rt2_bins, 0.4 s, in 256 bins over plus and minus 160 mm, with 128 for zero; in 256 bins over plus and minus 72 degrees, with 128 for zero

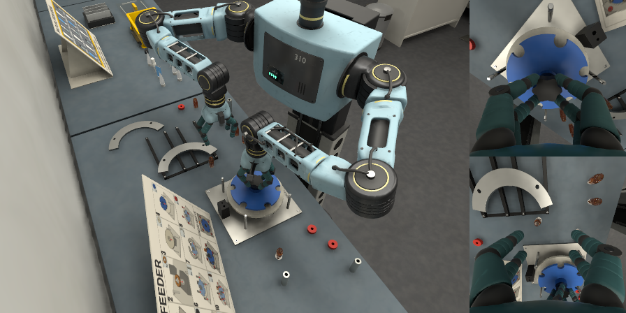R 281 -135 1002, 0 0 -100, -94 34 -1, 69, tips 18 -43 131, 19 43 131, -19 43 131, -19 -43 131. L 306 60 963, 0 0 -100, 50 -86 0, 20, tips 19 17 130, 19 -19 130, -19 -18 130, -19 16 131. Base. Camera 749 446 1753, -45 -48 -76, -72 70 -2

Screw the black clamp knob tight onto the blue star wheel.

0 128 128 128 128 128 128 96 128 128 128 128 128 128 128 128 128 128 128 128 127 127 128 128 128 128 186 129 141 132 127 109 135 127 109 135 127 148 135 128 128 128
